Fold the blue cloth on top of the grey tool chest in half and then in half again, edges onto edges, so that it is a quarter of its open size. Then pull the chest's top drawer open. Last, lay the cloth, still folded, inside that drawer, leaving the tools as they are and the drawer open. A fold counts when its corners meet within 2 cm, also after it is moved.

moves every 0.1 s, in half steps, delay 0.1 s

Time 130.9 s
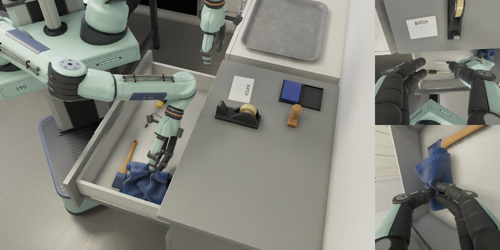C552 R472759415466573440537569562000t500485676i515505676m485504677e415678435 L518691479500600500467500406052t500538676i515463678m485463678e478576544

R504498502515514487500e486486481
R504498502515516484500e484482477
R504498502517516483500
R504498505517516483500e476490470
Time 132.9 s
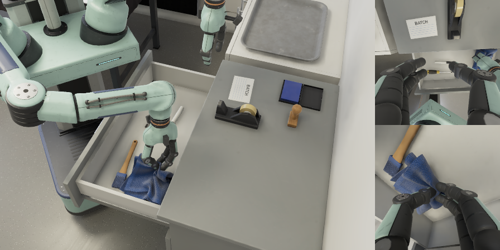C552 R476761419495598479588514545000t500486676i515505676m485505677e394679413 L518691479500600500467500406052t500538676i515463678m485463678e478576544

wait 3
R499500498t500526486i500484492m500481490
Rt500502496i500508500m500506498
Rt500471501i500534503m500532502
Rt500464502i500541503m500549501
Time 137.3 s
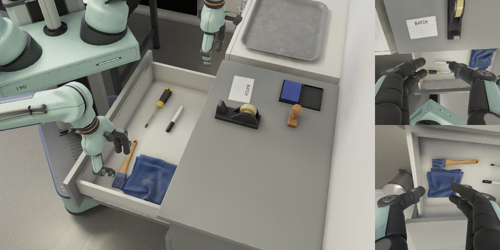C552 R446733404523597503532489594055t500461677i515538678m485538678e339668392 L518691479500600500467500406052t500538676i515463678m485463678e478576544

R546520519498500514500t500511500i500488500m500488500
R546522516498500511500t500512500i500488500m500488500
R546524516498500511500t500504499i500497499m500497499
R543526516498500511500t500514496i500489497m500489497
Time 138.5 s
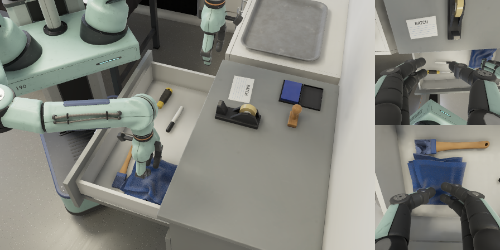C552 R468755411501600501534499594013t500483675i515518677m485518677e378673403 L518691479500600500467500406052t500538676i515463678m485463678e478575544

R508538501498500501500
R504534502i500501500m500501500
R503528500
R500524500
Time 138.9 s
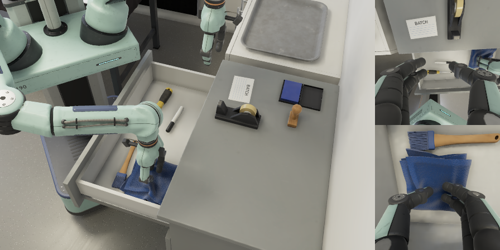C552 R469763411500600500534500594020t500479676i515520678m485520678e382677405 L518691479500600500467500406052t500538676i515463678m485463678e478576544

R500518500
R501510502
R502504503
R504502505
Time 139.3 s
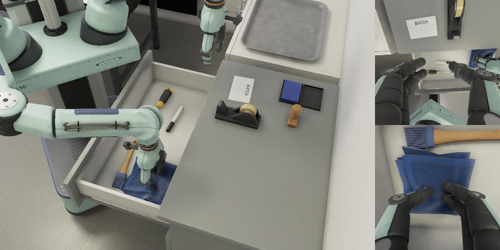C552 R470767411500600500534500594020t500478676i515521678m485520678e382680406 L518691479500600500467500406052t500538676i515463678m485463678e478576544

R508500511
R513500518
R518500524
R519500526e519510513
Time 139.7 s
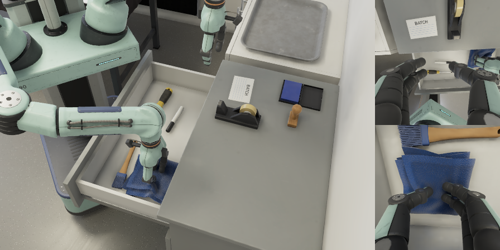C552 R472767414500600500534500594020t500478676i515520678m485520678e384680407 L518691479500600500467500406052t500538676i515463678m485463678e478576544

R520500528
R518502529t500499500
R516500523
R512500516
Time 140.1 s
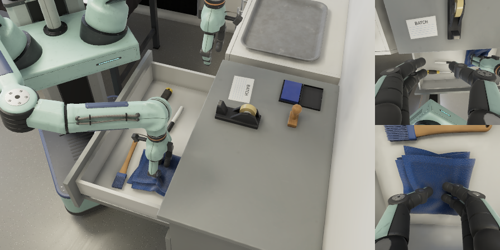C552 R476767420500600500534500594020t500478676i515520678m485520678e388681410 L518691479500600500467500406052t500538676i515463678m485463678e478576544

R507500510
R502498506
R498484501
R495468496
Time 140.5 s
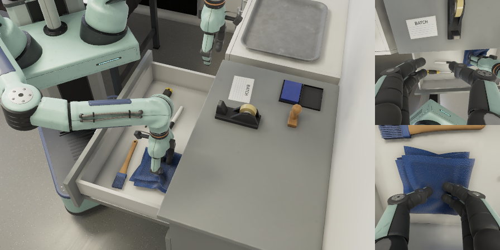C552 R477766422500600500534500594021t500477676i515520678m485520678e390680411 L518691479500600500467500406052t500538676i515463678m485463678e478576544

R479464488t500501500
R462470478e460482472
R450478472e447492467
R447484472
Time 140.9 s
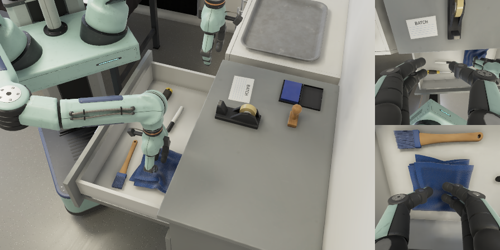C552 R472759419501600500533500594020t500478676i515520678m485520678e386676407 L518691479500600500467500406052t500538676i515463678m485463678e478576544

R454488474
R463492480
R479496488
hold
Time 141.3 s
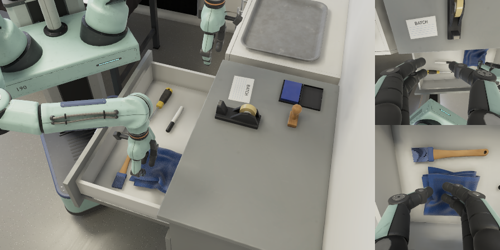C552 R462757414501600500534500594020t500478676i515520678m485520678e376674402 L518691479500600500467500406052t500538676i515463678m485463678e478576544

hold
hold
R497514502
R494528502e496524501
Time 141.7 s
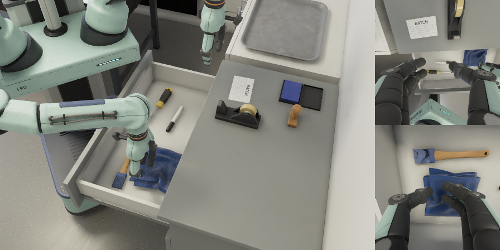C552 R462757413500600500534500594020t500478676i515520678m485520678e375674401 L518691479500600500467500406052t500538676i515463678m485463678e478576544

R493538500
R494538502
R496532501
R498522501
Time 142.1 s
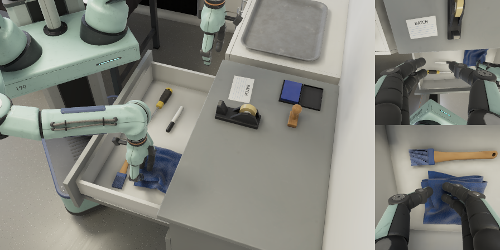C552 R461765414500600500534500594020t500478676i515520678m485520678e374678402 L518691479500600500467500406052t500538676i515463678m485463678e478576544

hold
R500504500
Rt500499500
hold
Rt500501500i500498500m500498500
Rt500504500i500495500m500495500
hold
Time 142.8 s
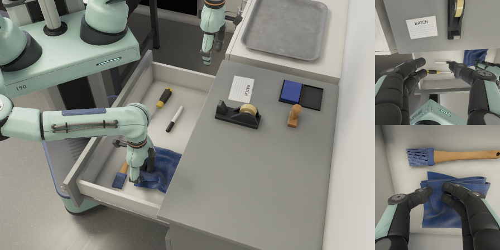C552 R461767414500600500534500594020t500478676i515520678m485520678e374680402 L518691479500600500467500406052t500538676i515463678m485463678e478576544

Rt500504500i500495500m500495500
Rt500505500i500495500m500494500
Ri500495500
Rt500505500i500494500m500494500
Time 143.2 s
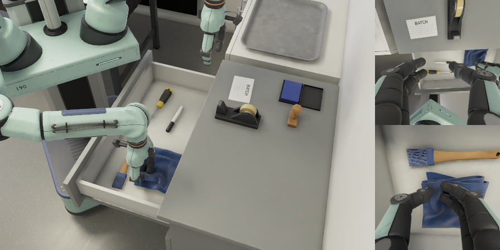C552 R461767414500600500534500594010t500483676i515515678m485515678e374680402 L518691479500600500467500406052t500538676i515463678m485463678e478576544

Rt500505500i500494500m500494500
Rt500505500i500494499m500494499
Rt500506500i500493499m500493499
Rt500506499i500493499m500493499
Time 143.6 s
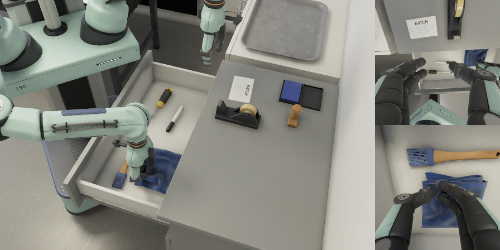C552 R461767414500600500534500594001t500487677i515511679m485510679e374680402 L518691479500600500467500406052t500538676i515463678m485463678e478576544

Rt500507499m500493499
Rt500508496i500494497m500493497
Rt500521490i500484492m500484492
Rt500531482i500475487m500475487
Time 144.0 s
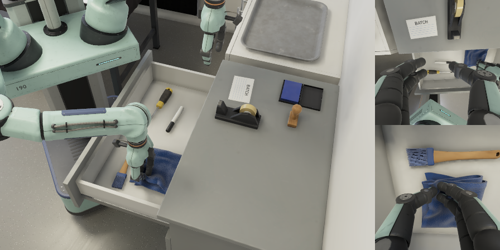C552 R461767414500600500534500594000t500489678i515508679m485508679e374680402 L518691479500600500467500406052t500538676i515463678m485463678e478576544

Rt500534480i500473486m500473485
hold
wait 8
R499498498
R499492498
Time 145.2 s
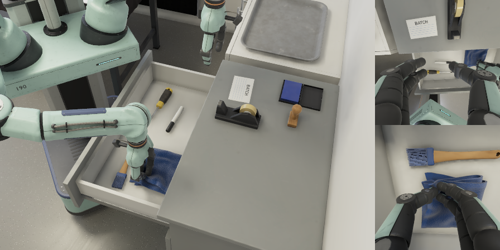C552 R461767414500600500534500594000t500491677i515507678m485507679e374680402 L518691479500600500467500406052t500538676i515463678m485463678e478576544

R500486500
R500480500
R500476500e499492498
R500472500
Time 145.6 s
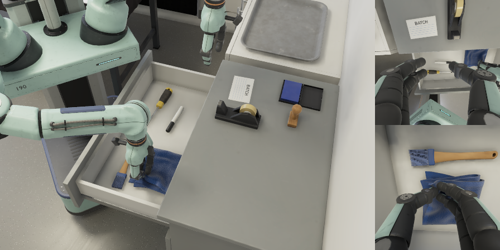C552 R461764414500600500534500594000t500491677i515507678m485507679e374678401 L518691479500600500467500406052t500538676i515463678m485463678e478576544

R498474501
R498476501
R500482500
R500488500
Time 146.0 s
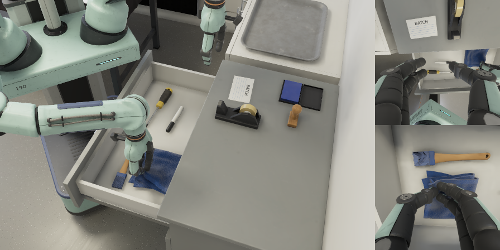C552 R461758414500600500534500594000t500491677i515507678m485507679e374675401 L518691479500600500467500406052t500538676i515463678m485463678e478576544

R500494500
hold
hold
hold
R505484506
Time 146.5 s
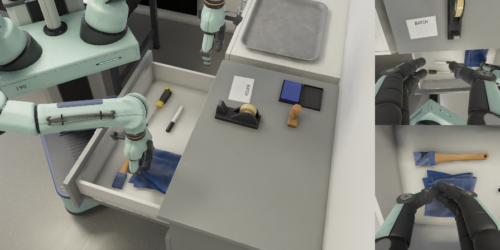C552 R461757414500600500534500594000t500491677i515507678m485507679e374674401 L518691479500600500467500406052t500538676i515463678m485463678e478576544

R512468516
R519446526e520472508
R522434531e524466510
R526426533e527460513
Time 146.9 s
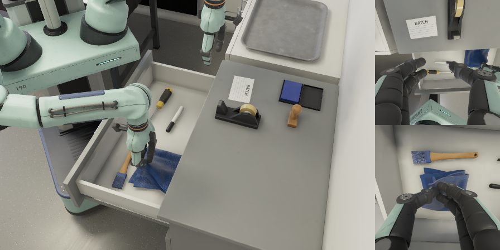C552 R464749418500600500534500594000t500491677i515507678m485507679e376670402 L518691479500600500467500406052t500538676i515463678m485463678e478576544

R531424532
R534426530
R534426527
R534422523e533454525
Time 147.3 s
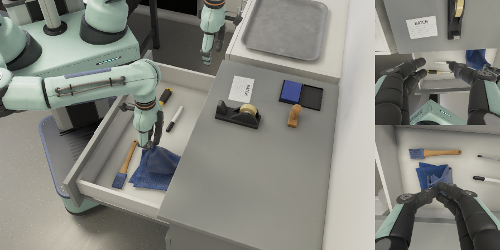C552 R470733424500600500533500594000t500491677i515507678m485507679e382660405 L518691479500600500467500406052t500538676i515463678m485463678e479575544

R532422517e528460524
R527422507499500496500e519458519
R526416498498500494500e509452516
R523418494498500494500e506454515
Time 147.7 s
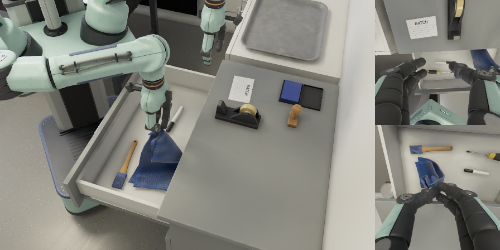C552 R477716427502600499534500594000t500491677i515507678m485507679e388651410 L518691479500600500467500406052t500538676i515463678m485463678e478576544

R521416492498500494500e507454517
R517418490498502494500
R512416489498506494500
R505416486498508494500
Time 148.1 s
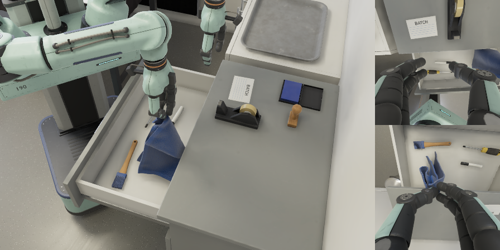C552 R481698425506600498535500594000t500491677i515507678m485507679e389641413 L518691479500600500467500406052t500538676i515463678m485463678e478576544

R502414486498510494500e488460511
R498416484500512493500
R495416484500516493500
R493416480500524493500
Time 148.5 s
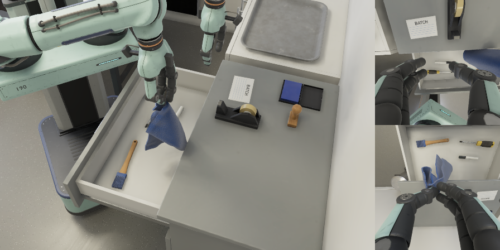C552 R481680422511599497542498591000t500491677i515507678m485507679e388631416 L518691479500600500467500406052t500538676i515463678m485463678e478576544

R492416479503532493500e487462512
R487420475504542492500e483468507
R483422470506550491500e477468506
R479424468507556490500e479468505
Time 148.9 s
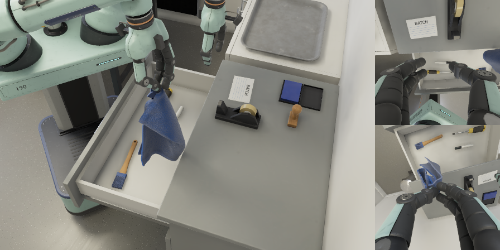C552 R479662417516599495564493577000t500491677i515507678m485507679e384622418 L518691479500600500467500406052t500538676i515463678m485463678e478576544

R480426470509558491500e481470509
R482430471509558491500e485470511
R481436474509556491500e485474511
R482450476509556491500e486482505
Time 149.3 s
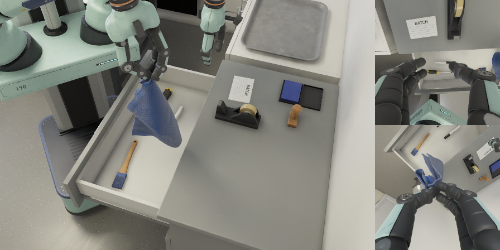C552 R475647411520598494589484543000t500491677i515507678m485507679e380616420 L518691479500600500467500406052t500538676i515463678m485463678e478576544

R482462476510556493500e487488502
R484470477511554492500
R484476482510552493500
R487482485508544494500
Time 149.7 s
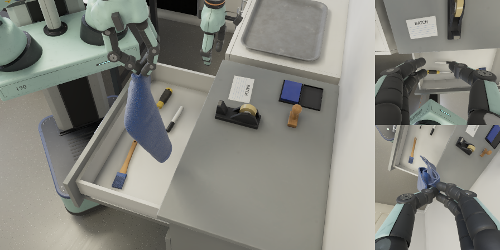C552 R472639406523597492597477502000t500491677i515506678m485507679e377612420 L518691479500600500467500406052t500538676i515463678m485463678e478576544

R491484487506534495500
R493488490505524496500
R495492494503516498500
R499498498502508499500
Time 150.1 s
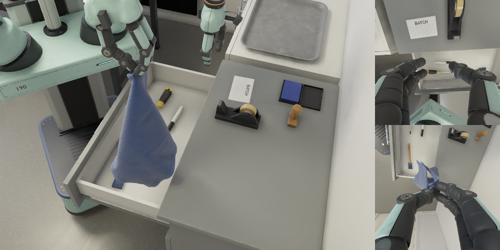C552 R470636403525597491594474479000t500491677i515506678m485507679e375611420 L518691479500600500467500406052t500538676i515463678m485463678e478576544

R500500500
hold
hold
hold
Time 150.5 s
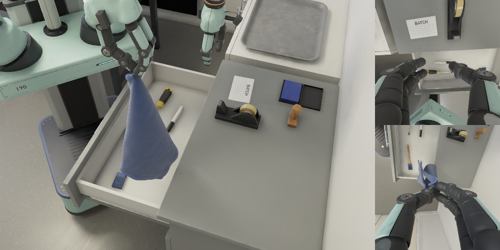C552 R470636403525597491594474477000t500491677i515506678m485507679e375611420 L518691479500600500467500406052t500538676i515463678m485463678e478576544

hold
hold
hold
hold
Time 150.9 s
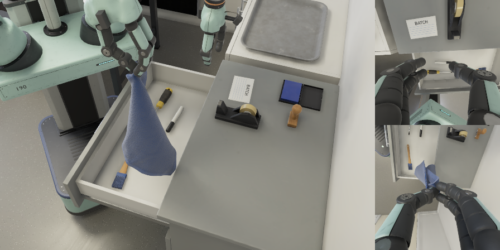C552 R470636403525597491594474477000t500491677i515506678m485507679e375611420 L518691479500600500467500406052t500538676i515463678m485463678e478576544

hold
hold
hold
hold
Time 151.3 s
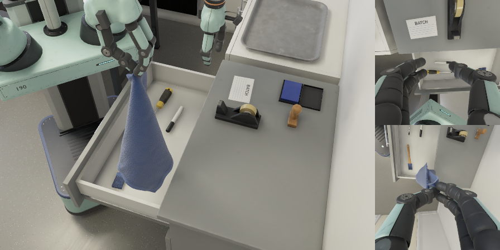C552 R470636403525597491594474477000t500491677i515506678m485507679e375611420 L518691479500600500467500406052t500538676i515463678m485463678e478576544

hold
hold
hold
hold
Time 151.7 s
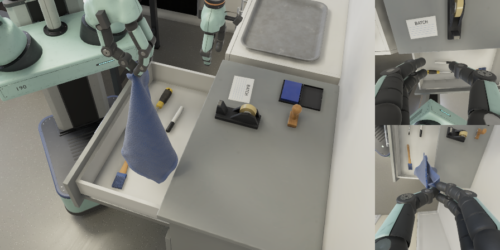C552 R470636403525597491594474477000t500491677i515506678m485507679e375611420 L518691479500600500467500406052t500538676i515463678m485463678e478576544

hold
hold
hold
hold
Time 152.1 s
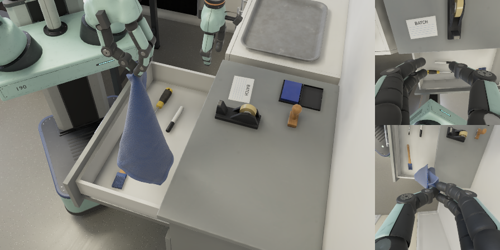C552 R470636403525597491594474477000t500491677i515506678m485507679e375611420 L518691479500600500467500406052t500538676i515463678m485463678e478576544

hold
hold
hold
hold
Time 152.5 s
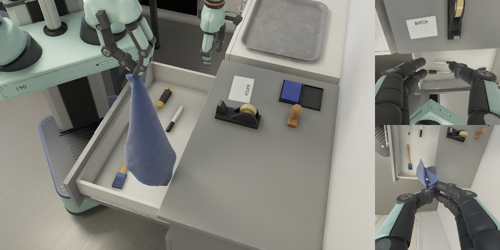C552 R470636403525597491594474477000t500491677i515506678m485507679e375611420 L518691479500600500467500406052t500538676i515463678m485463678e478576544

hold
hold
hold
hold
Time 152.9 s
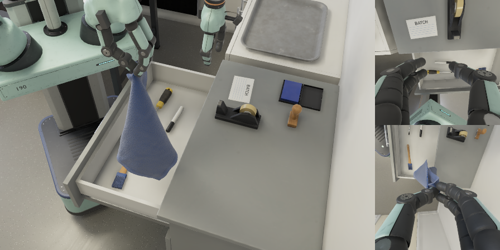C552 R470636403525597491594474477000t500491677i515506678m485507679e375611420 L518691479500600500467500406052t500538676i515463678m485463678e478576544

hold
hold
hold
hold
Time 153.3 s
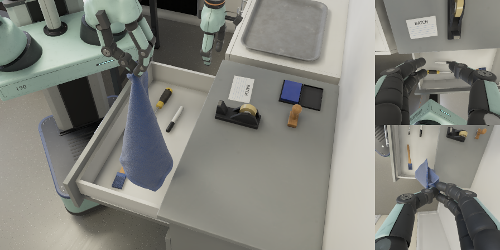C552 R470636403525597491594474477000t500491677i515506678m485507679e375611420 L518691479500600500467500406052t500538676i515463678m485463678e478576544

hold
hold
hold
hold
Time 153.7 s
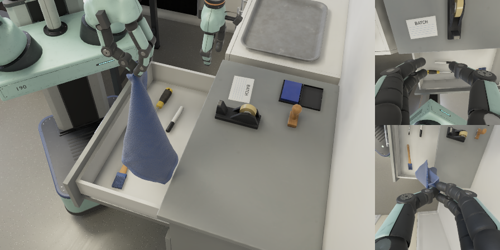C552 R470636403525597491594474477000t500491677i515506678m485507679e375611420 L518691479500600500467500406052t500538676i515463678m485463678e478576544

hold
hold
hold
hold
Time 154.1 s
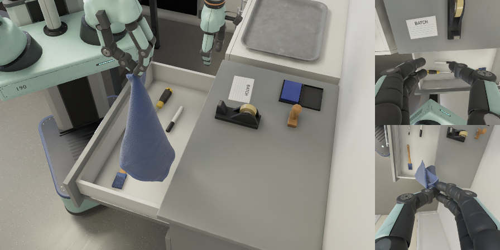C552 R470636403525597491594474477000t500491677i515506678m485507679e375611420 L518691479500600500467500406052t500538676i515463678m485463678e478576544

hold
hold
hold
hold
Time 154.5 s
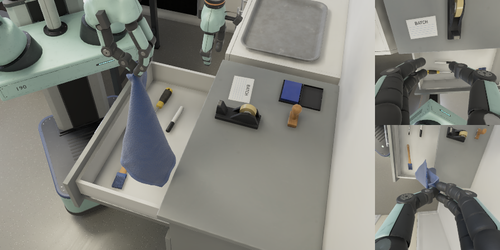C552 R470636403525597491594474477000t500491677i515506678m485507679e375611420 L518691479500600500467500406052t500538676i515463678m485463678e478576544

hold
hold
hold
hold
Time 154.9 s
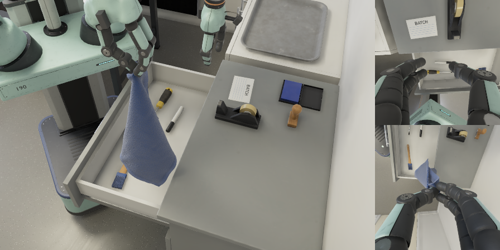C552 R470636403525597491594474477000t500491677i515506678m485507679e375611420 L518691479500600500467500406052t500538676i515463678m485463678e478576544

hold
hold
hold
hold
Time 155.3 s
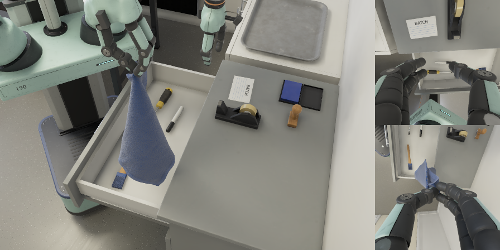C552 R470636403525597491594474477000t500491677i515506678m485507679e375611420 L518691479500600500467500406052t500538676i515463678m485463678e478576544

hold
hold
hold
hold
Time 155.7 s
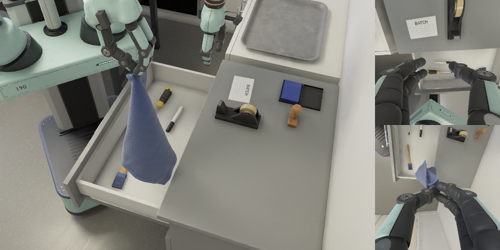C552 R470636403525597491594474477000t500491677i515506678m485507679e375611420 L518691479500600500467500406052t500538676i515463678m485463678e478576544

hold
hold
hold
hold
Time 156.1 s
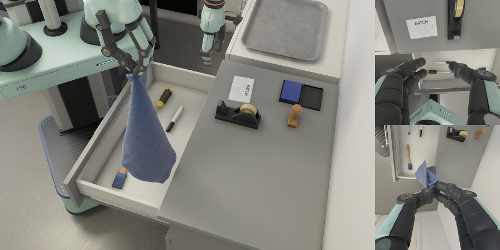C552 R470636403525597491594474477000t500491677i515506678m485507679e375611420 L518691479500600500467500406052t500538676i515463678m485463678e478576544

hold
hold
hold
hold
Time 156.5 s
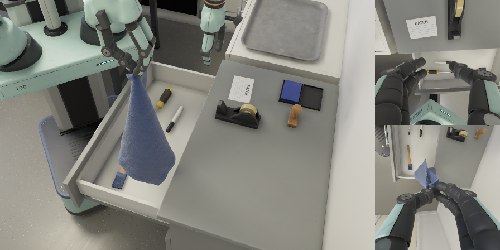C552 R470636403525597491594474477000t500491677i515506678m485507679e375611420 L518691479500600500467500406052t500538676i515463678m485463678e478576544

hold
hold
hold
hold
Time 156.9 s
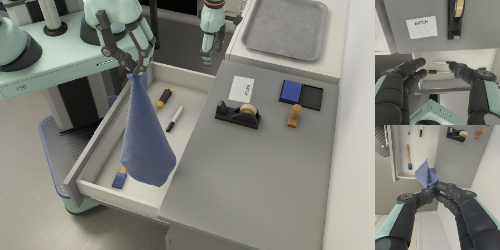C552 R470636403525597491594474477000t500491677i515506678m485507679e375611420 L518691479500600500467500406052t500538676i515463678m485463678e478576544

hold
hold
hold
hold
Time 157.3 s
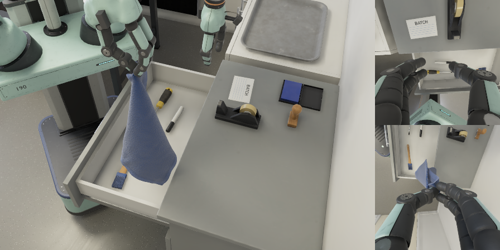C552 R470636403525597491594474477000t500491677i515506678m485507679e375611420 L518691479500600500467500406052t500538676i515463678m485463678e478576544

hold
hold
hold
hold
